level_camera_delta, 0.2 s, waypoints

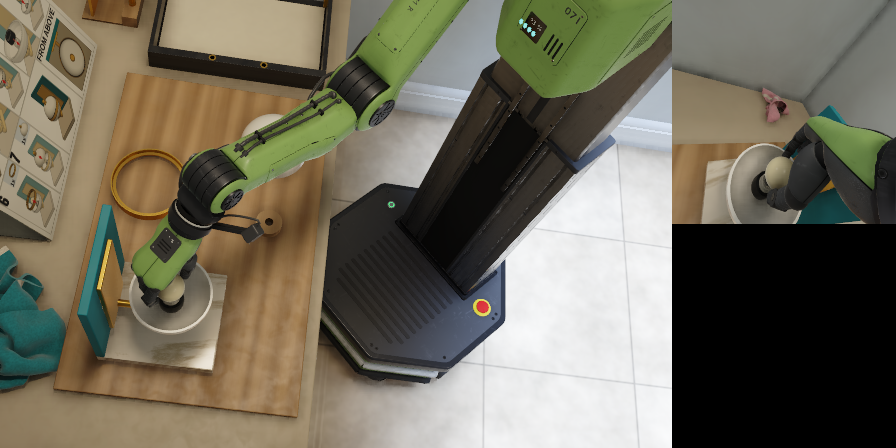R -79 1172 407, 0 100 0, -69 0 -72, 31, tips 15 14 124, 16 75 125, 7 45 69, -10 42 62. Base. Camera 1357, 14 90 41, 99 -15 0

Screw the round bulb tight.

R500501501501500500498t485503500i514498500m500500499r500500499 B500500500
